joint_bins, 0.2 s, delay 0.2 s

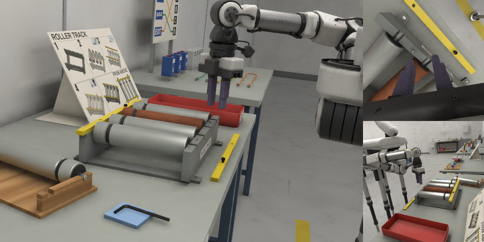R joints 100 111 -69 127 -61 93 -28, 534 -173 139, -1 -1 -100, -86 51 0, 28. Torso joints 529. Base. Camera 353 880 377, 24 -93 -27, -96 -27 9

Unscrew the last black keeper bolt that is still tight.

110 129 119 110 124 129 206 66 127 128 128 128
